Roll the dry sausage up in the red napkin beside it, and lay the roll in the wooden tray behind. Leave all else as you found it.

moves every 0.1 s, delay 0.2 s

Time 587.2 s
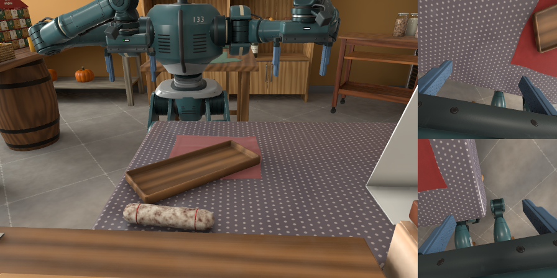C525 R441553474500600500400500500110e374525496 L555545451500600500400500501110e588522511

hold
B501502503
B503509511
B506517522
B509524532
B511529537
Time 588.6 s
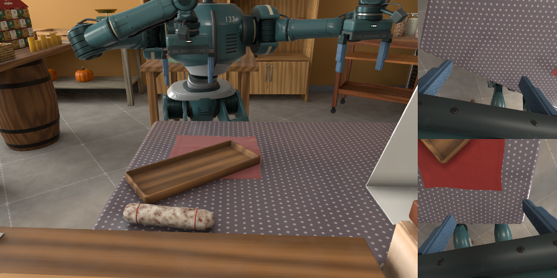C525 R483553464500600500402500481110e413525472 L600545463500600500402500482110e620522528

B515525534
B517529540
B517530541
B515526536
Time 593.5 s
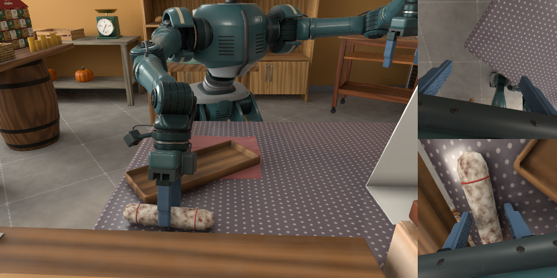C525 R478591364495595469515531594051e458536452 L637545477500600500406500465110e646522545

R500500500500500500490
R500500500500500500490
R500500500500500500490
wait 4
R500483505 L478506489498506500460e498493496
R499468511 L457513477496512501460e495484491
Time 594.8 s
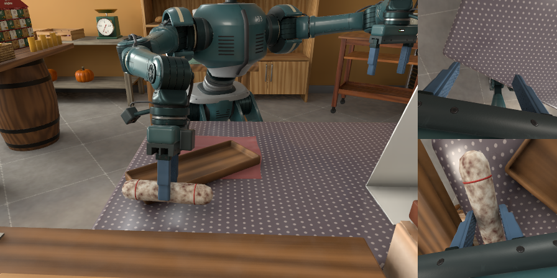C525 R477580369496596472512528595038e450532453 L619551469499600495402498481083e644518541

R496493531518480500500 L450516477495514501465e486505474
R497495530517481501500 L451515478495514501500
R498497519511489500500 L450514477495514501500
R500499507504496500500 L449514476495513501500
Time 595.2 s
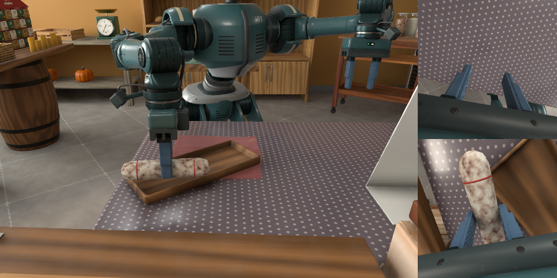C525 R476575382500600493487507599038e446529454 L597558458496599488400496502047e638520529

L449515474495514501500
L451515474495514501500
L450514475495514501500
L449513476495514501500
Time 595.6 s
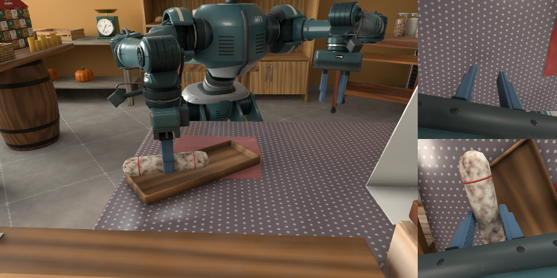C525 R476575385500600500480500598038e446529454 L575564448492598483403496524034e628523516

L449514476495513501500
L449514476495513501500
L449515476495514501500
L449515476494514501500e460506482
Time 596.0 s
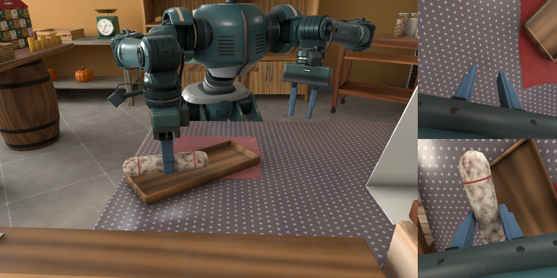C525 R476575385500600500480500598038e446529454 L552571437486597478410497544034e613527504

L450515476494514501500
L454512477495513501500
L472507485497508501500
R500499500
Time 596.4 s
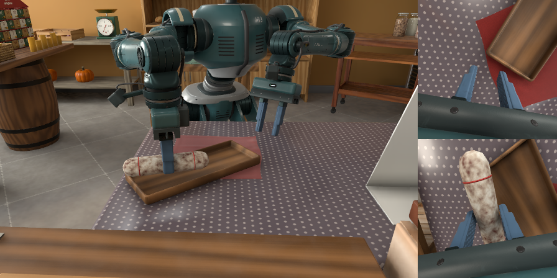C525 R476575385500600500480500598038e446529454 L530577427480595475422500562034e595531496

L501500499
R500499500
L501500500 B500500499
B500499490
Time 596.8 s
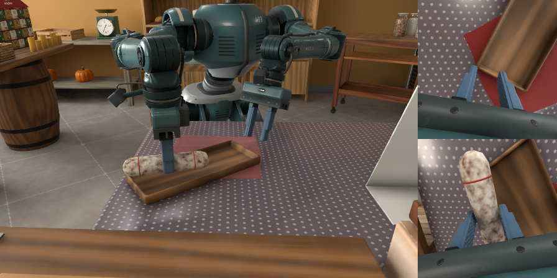C525 R476575385500600500480500598038e446529454 L525578424478594474424500566034e587532494

B499498473
B498496456
B498494444
B498494438
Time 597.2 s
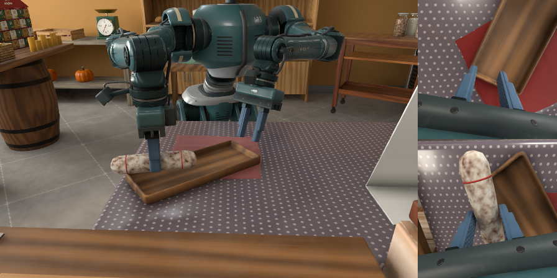C525 R466575387500600500485500599038e443529456 L518578424477594475428500569034e585532491

B498494439
B498495449
B498497464
B499499482
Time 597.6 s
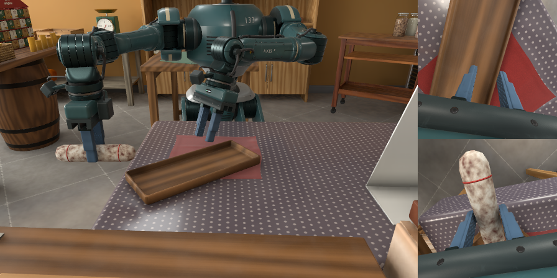C525 R432575399500600500504500600038e422529471 L490578426473594480442501581034e569532480

hold
hold
hold
hold
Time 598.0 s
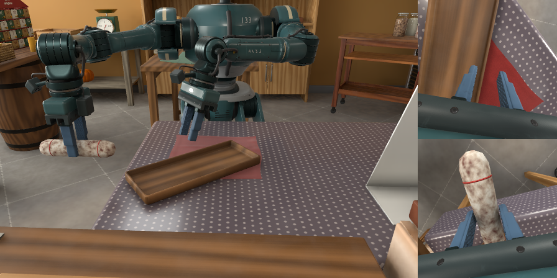C525 R424575403500600500508500600038e415529477 L483578427472594481446501584034e562532477

hold
L497511497
L493521495
L492524495
L493521496
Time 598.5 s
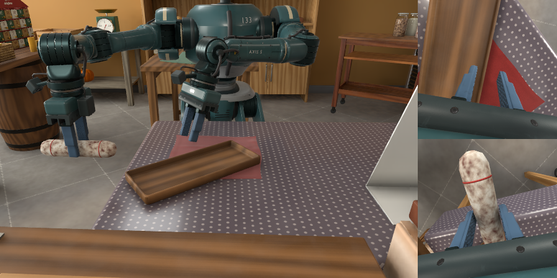C525 R424575403500600500508500600038e416529477 L483580427472594481445501584034e562533477

L495518496
L495515496
L497508498
L499502500
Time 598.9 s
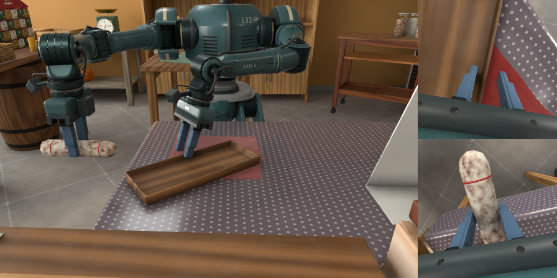C525 R424575403500600500508500600038e416529477 L480590425472594481445500584034e557538478

hold
hold
L500500500500500500466
hold
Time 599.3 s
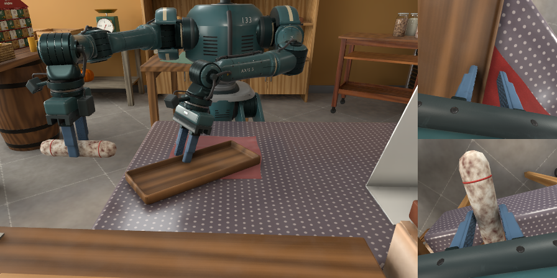C525 R424575403500600500508500600038e416529477 L479592424472594481446501584034e555539478

hold
hold
hold
hold
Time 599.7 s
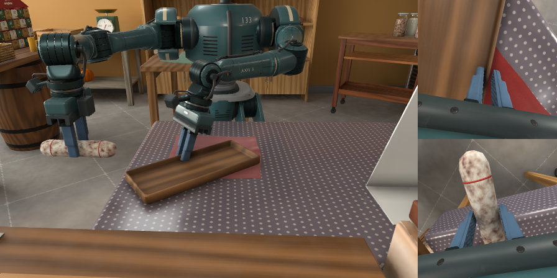C525 R424575403500600500508500600038e416529477 L479592424472594481446501584009e555539478

hold
hold
L503492501
R503500502 L509483502500499500500
R518501509 L526484503499496500500
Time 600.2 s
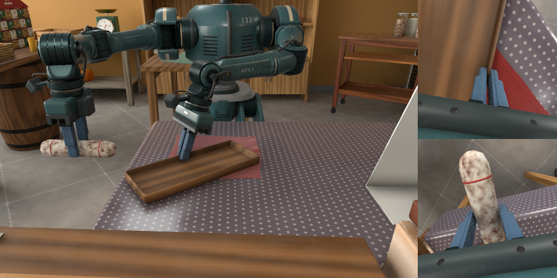C525 R424575403500600500508500600038e416529477 L479591424472594481445501584006e555539478

R534503517 L543490506499494500500e549494496
R542505520 L553495506500493501500e557496500
R542505520 L554497507500493500500
R541505519 L554499507500493500500
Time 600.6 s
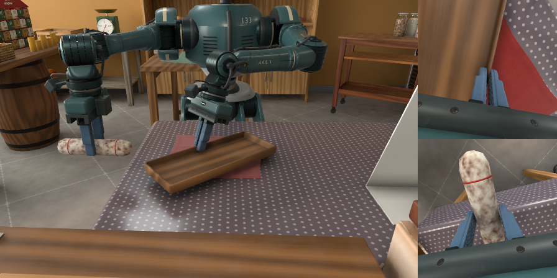C525 R434576408499600499508501600038e413530479 L493586426473594479440501580006e569537477

R541505520 L554500507500493500500
R541505519 L555501507500493499500
R540505519 L554500509500493499500e545498518
R541505519 L554499509500493500500e544497521
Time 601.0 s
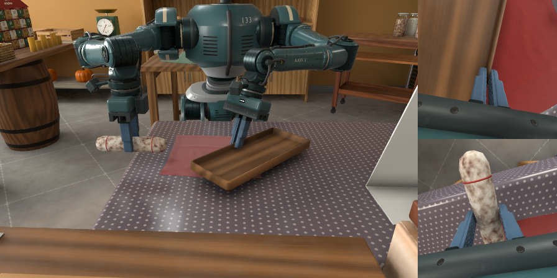C525 R453579416499600499508501600038e412533479 L516586429475594476432500573006e592537480

R541505519 L554499508500493500500e541497523
R541505520 L554500507500493499500e538498525
R541505521 L551501505500493499500e533499525
R542505521 L539505504500495500500e523502520
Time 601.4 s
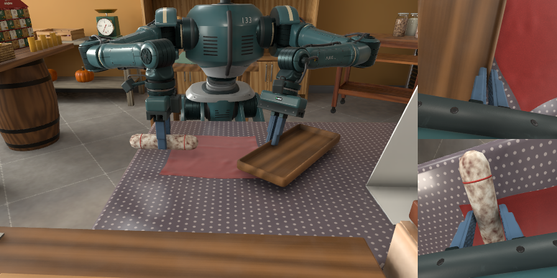C525 R471581424499600500508501600038e417535477 L540586433477594474424500565006e611537489

R542505520 L524509503500497500500e514502513
R541506519 L511512502500498499500
R537507518 L504512501
R526508512500499499500 L501507500
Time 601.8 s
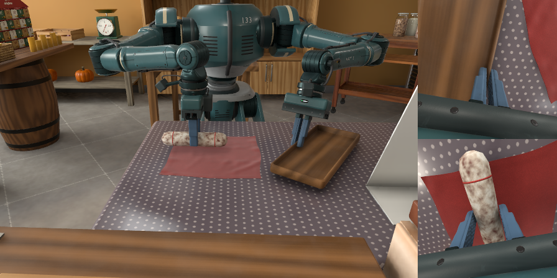C525 R489584433500600500508500600038e425537473 L555589434479594473420500560006e622537498

R513510505
R505512502 L500500500
R501512501
R500507501
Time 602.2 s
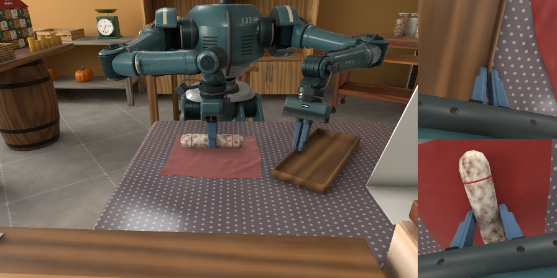C525 R499588438500600500507500600038e432539471 L555592434480594472420501559006e623539499

hold
hold
R500501500500500500517 L500501500500500500525
hold
hold
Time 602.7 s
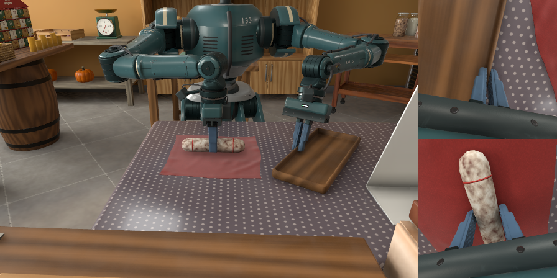C525 R499591438500600500507500600038e432541471 L555592434480594472420501559006e623539499

hold
hold
hold
R500491500 L500491500
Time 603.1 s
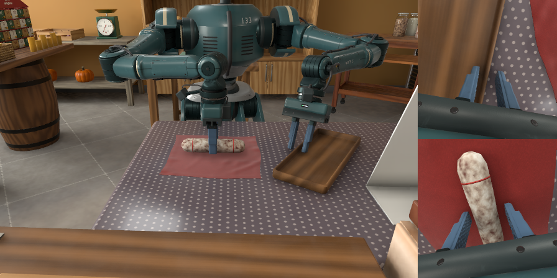C525 R499591438500600500507500600055e432541471 L555592434480594472420501559031e623539499

R499475501 L499475501
R495468506 L493469506500506499500
R489474513 L485478514502516495500
R480484521 L477488519504524492500
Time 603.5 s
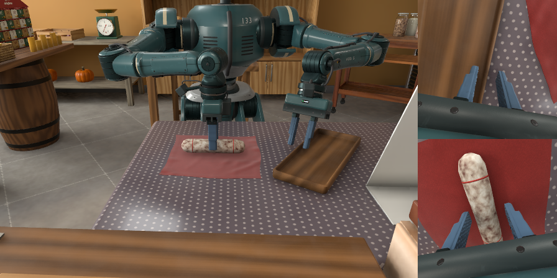C525 R499586438500600500507500600055e432539471 L555587434480594472419501559031e623537499

R470493529 L473496522505528491500
R466501532501500500474 L471501524505530490500
R466507533501501500500 L471501525505531490500e476493482
R468511530 L471500525505531490500e474490482
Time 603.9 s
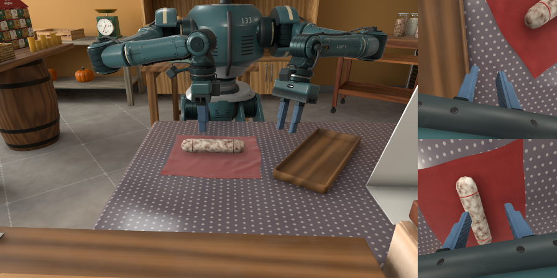C525 R490578447500600499507501600055e421536474 L546581442483597483443504582031e618533494

R472515526 L471500524505531490500
R480520519 L475504520504527491500
R490523511 L482510515503520493500
R497519504 L488517510502513496500
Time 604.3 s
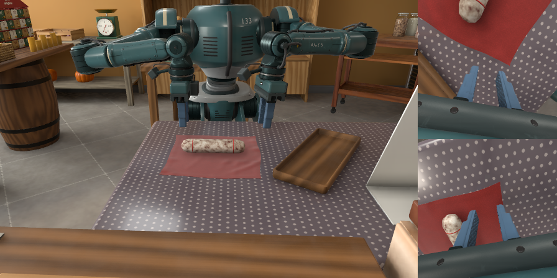C525 R477582460500600499508501600029e406538484 L533581453493600496488503599031e606530486

L494524504
R500502500 L497521501
R500500500 L499510500
hold
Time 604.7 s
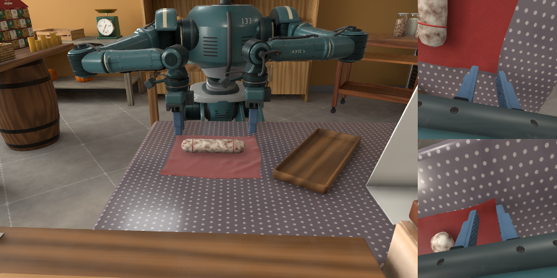C525 R474590463500600500508500600029e403541487 L527588458500600500509500600031e599532482

hold
R500501500 L500501500
R500505499 L500505501
R501509499 L500509502
R501510499 L500509501500500499500
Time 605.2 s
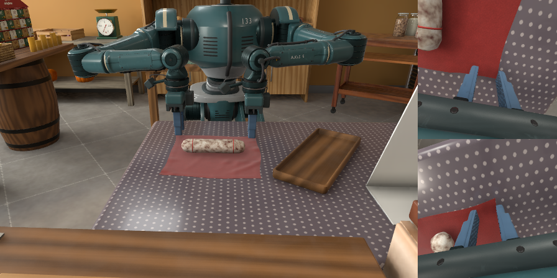C525 R474590463500600500508500600029e403541487 L527591458500600500509500600031e598534482

R501508499 L500508500
R500506500 L500506500
R500504500500500500494 L500505500500500500494
R500505499 L500505499
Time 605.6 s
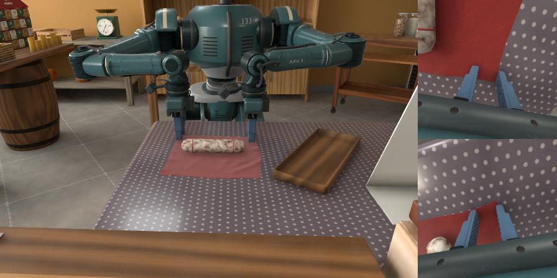C525 R474593463500600500508500600029e404543487 L527594458500600500509500600031e598535482

R499504497500500501494 L500504497501500500491
R499504496 L500504496
R499503496501500500494 L500504497500500500494
R499503496 L500504497
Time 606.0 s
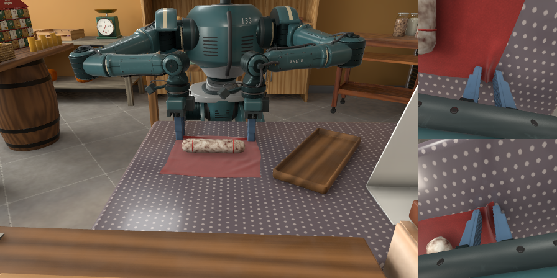C525 R474594462500600499508501600018e404543487 L527594457500600500509500600018e598536482

R499503496500500500496 L500503497500500500496
R499503496 L500503496
R499503496500500500495 L500503496501500500495
R499503496 L500503496
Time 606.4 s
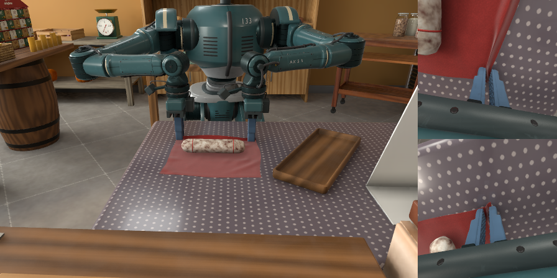C525 R474594461500600500508500600007e404543487 L527594456500600499509501600007e597536482

hold
R499503498
hold
L500504499
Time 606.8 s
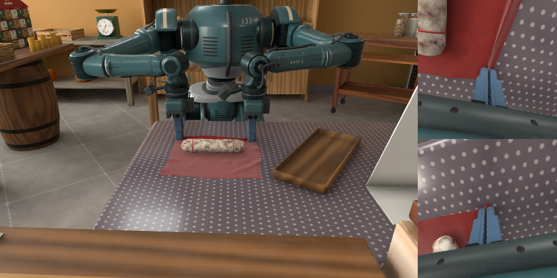C525 R474594460500600500508500600001e404543487 L527594455500600500509500600002e597536482

hold
hold
R500487495 L499488495
R501472489 L497474489
R501466482 L496468482
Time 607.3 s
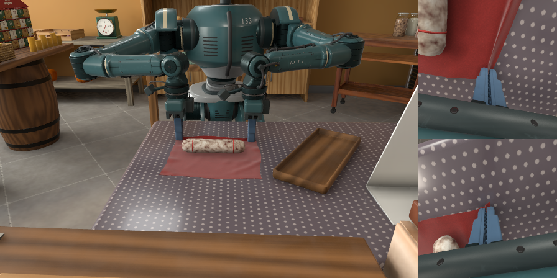C525 R474594459500600500508500600001e404543487 L527594455500600500509500600002e597536482

R499470476 L497472476
R498478470 L498479470
R497488467 L498488466e484490496
R497502467 L498500465
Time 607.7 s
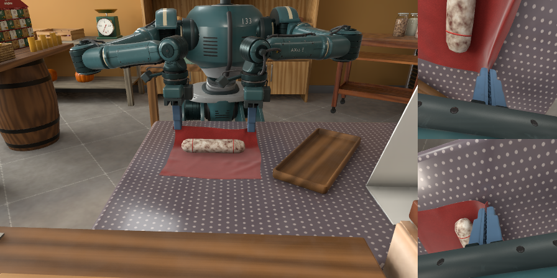C525 R474581452500600500508500600001e407538483 L525582447500600500509500600002e593530480

R497512468 L498510468
R498516472 L499515474
R498515479 L499515479
R499515486 L499515485
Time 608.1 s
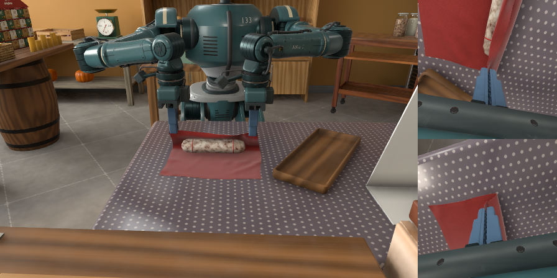C525 R473580437500600500508500600001e412537480 L525581433500600501509499600002e584529478

R499514492 L499515492
R500509496 L500510497
R500503499 L500503499
hold
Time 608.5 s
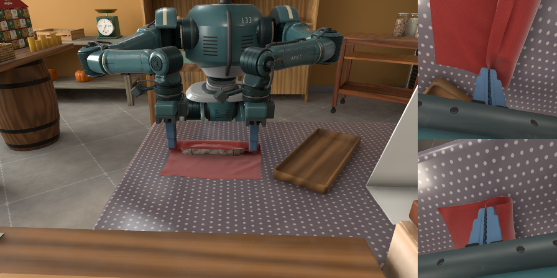C525 R472587431500600500508500600001e415539478 L524587426500600500509500600002e579532477

hold
hold
R500501499500500500515 L500500499500500500514
R500501497500500500514 L500500497
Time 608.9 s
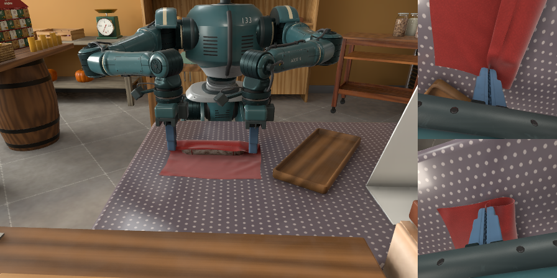C525 R472587430500600500508500600001e415539478 L524588426500600500509500600002e579532477

R500501496 L499501496
R500498496 L499498496
R500484495 L499485497
R498470496 L499471497499501500500
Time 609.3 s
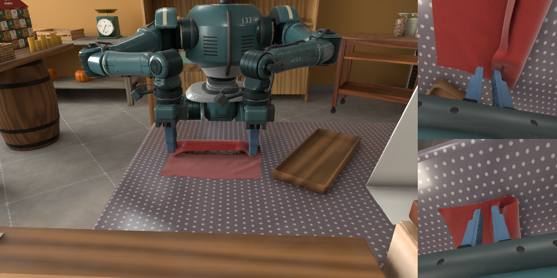C525 R472588429500600500508500600015e415539478 L524588425500600500509500600016e578532477

R493469502 L496471499496504498500
R488477510500500500540 L492480501492509496500e501483501
R481486518500500500540 L489488502485517494500
R477492526500500500540 L488492502480523492500
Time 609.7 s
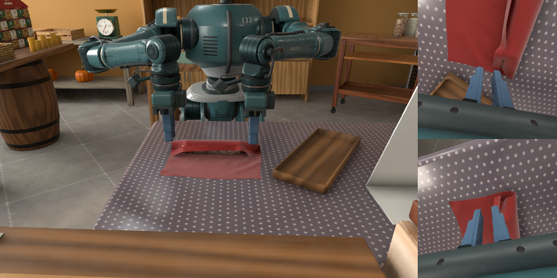C525 R471578428500600500508500600015e415535478 L523579424501600497512502599016e577528477

R475496529500500500540 L487494504479525491500
R474498529501500500540 L486496506479525491500
R474497529501500500537 L486497507479525492500
R476496527 L484498507479525492500
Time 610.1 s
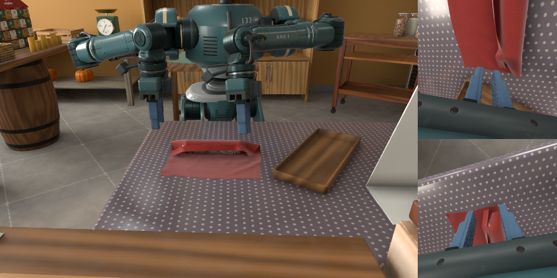C525 R461573439500600499508501600043e404534485 L518575425507595469543525587016e580522477

R485498517 L483498506478525491500
R495500506 L483498506478525490540
L484500507479521486540
L485501508478517482540e480490498
